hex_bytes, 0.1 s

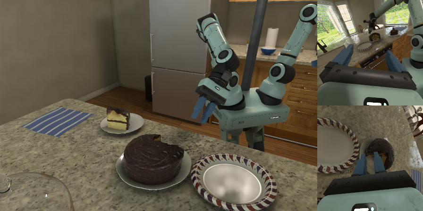R 126 347 656, -48 69 -54, -83 -55 3, 24. L 702 246 948, -90 7 -43, -37 40 84, 94. Camera 532, -1 42 91, 100 2 0

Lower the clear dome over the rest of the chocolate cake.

82A72F7BC7D984C727BEE800800800800800800000
